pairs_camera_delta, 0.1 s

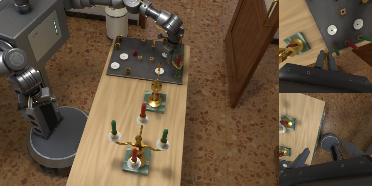R -398 79 1134, -4 61 79, -94 25 -24, 110. L 178 -200 1645, -6 60 80, 70 -55 45, 13. Base. Camera 2200, 4 -61 -79

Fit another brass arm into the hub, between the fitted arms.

R: position x=-1 y=+0 z=+0 rotation rx=+0.0 ry=+0.1 rz=-0.1 | L: position x=+1 y=+26 z=-37 rotation rx=+0.3 ry=-5.4 rz=-7.8 grip=-13 | base forward=+0 left=+0 turn_left=+0.0
